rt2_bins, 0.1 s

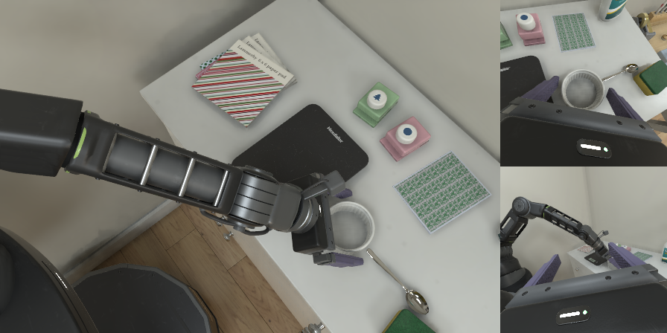R 333 -339 269, 55 84 -7, 84 -54 5, 110. L 630 -183 41, 50 -33 -80, -55 -83 0, 110. Camera 420 -261 795, 18 34 -92, 79 -61 -7

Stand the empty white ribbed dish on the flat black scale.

0 128 128 128 128 128 128 0 128 128 128 128 128 128 0
